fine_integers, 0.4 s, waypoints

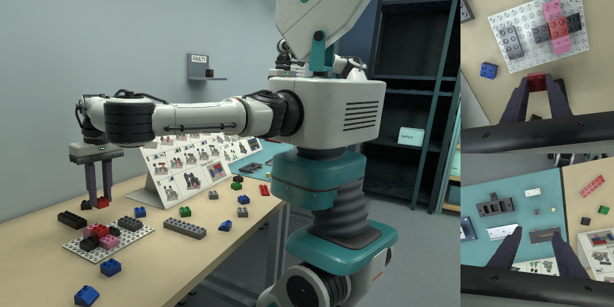R 430 -260 293, 0 0 -100, 0 100 0, 57. L 387 522 83, 1 1 -100, -18 98 0, 30. Base. Camera -449 770 438, 73 -63 -25, -64 -76 4
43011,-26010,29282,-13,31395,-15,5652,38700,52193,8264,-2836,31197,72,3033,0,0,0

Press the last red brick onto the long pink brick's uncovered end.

42998,-26017,29268,4,31404,-28,5652,28110,54103,7943,-4783,31084,51,0,-6,-1,-1
